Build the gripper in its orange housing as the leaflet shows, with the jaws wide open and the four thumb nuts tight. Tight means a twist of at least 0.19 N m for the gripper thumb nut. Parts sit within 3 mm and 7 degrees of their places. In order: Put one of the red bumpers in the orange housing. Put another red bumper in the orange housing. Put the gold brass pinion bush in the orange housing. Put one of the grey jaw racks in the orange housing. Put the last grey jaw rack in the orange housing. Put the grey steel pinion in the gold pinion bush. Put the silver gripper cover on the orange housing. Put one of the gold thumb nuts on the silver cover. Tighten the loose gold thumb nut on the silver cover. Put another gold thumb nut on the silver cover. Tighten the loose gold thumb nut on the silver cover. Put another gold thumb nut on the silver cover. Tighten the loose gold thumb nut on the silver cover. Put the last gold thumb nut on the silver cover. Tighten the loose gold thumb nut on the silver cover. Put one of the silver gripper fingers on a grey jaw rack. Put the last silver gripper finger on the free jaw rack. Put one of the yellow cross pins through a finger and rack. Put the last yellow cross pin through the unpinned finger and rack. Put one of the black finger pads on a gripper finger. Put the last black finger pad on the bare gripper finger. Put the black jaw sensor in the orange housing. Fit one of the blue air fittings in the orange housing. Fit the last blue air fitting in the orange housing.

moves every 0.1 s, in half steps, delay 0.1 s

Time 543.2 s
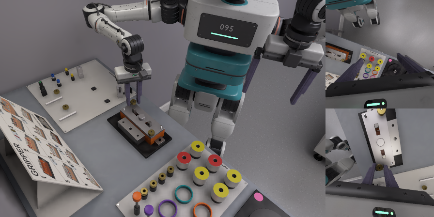C545 R479673429499600500407499464032e435611490 L584612382500600500596500471128e655556405

hold
hold
hold
R500500500500508500500
R500500500500546500500
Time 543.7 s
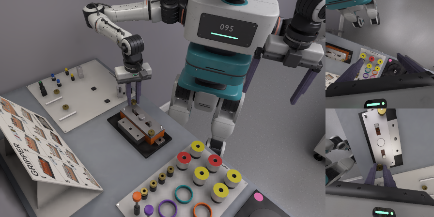C545 R480673429500600500406500465024e435611490 L584612382500600500596500471128e655556405

R500500500500584500500e499492498
R500500500500602500500
R500500500500606500500
R500500500500606500500
R500500500500606500500
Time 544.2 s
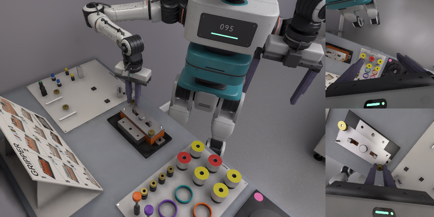C545 R479673429499600500410500544024e435610490 L584612382500600500596500471128e655556405

R500500500500606500500
R500500500500606500500
R500500500500606500500
R500500500500606500500
R500500500500606500500
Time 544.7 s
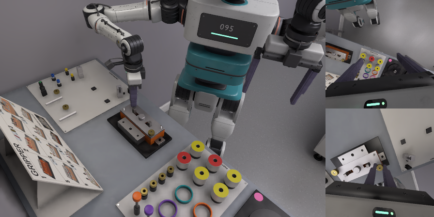C545 R479673429500600500489500599024e435611490 L584612382500600500596500471128e655556405

R500500500500608500500
R500500500500608500500e500496500
R500500500500606500500
R500500500500606500500
R500500500500606500500
